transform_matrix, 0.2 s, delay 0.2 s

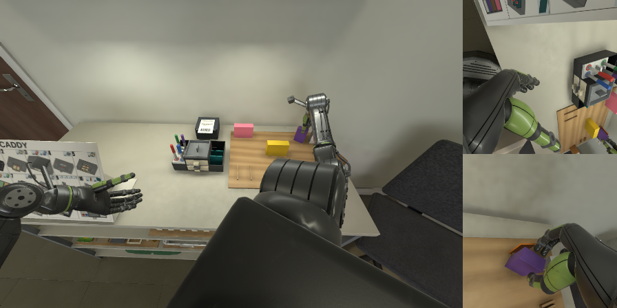R 98 -829 98, 0 0 -100, -8 -100 0, 38, tips 15 20 124, 24 73 125, 7 73 125, -10 40 66, -21 39 60. L 464 -145 182, -43 -88 -20, -28 -8 96, 96, tips 15 12 123, 21 -106 124, 4 -106 125, -13 -107 122, -28 -104 102. Base. Head -58 47. Camera 64 -72 620, 36 -58 -73, -85 -53 0
right matrix: 0.997 -0.075 -0.003 0.098 -0.075 -0.997 0.000 -0.829 -0.003 0.000 -1.000 0.098; gripper: 0.038; thumb: 0.015 0.020 0.124; index: 0.024 0.073 0.125; middle: 0.007 0.073 0.125; ring: -0.010 0.040 0.066; little: -0.021 0.039 0.060
left matrix: 0.858 -0.277 -0.433 0.464 -0.469 -0.077 -0.880 -0.145 0.211 0.958 -0.196 0.182; gripper: 0.096; thumb: 0.015 0.012 0.123; index: 0.021 -0.106 0.124; middle: 0.004 -0.106 0.125; ring: -0.013 -0.107 0.122; little: -0.028 -0.104 0.102
base: 0.000 0.000 0.000
head: -1.012 0.821

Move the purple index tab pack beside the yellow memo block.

right matrix: 0.997 -0.075 -0.002 0.098 -0.075 -0.997 -0.002 -0.829 -0.002 0.002 -1.000 0.095; gripper: 0.030; thumb: 0.015 0.025 0.124; index: 0.024 0.068 0.125; middle: 0.007 0.069 0.125
left matrix: 0.858 -0.277 -0.433 0.464 -0.469 -0.076 -0.880 -0.145 0.211 0.958 -0.195 0.183
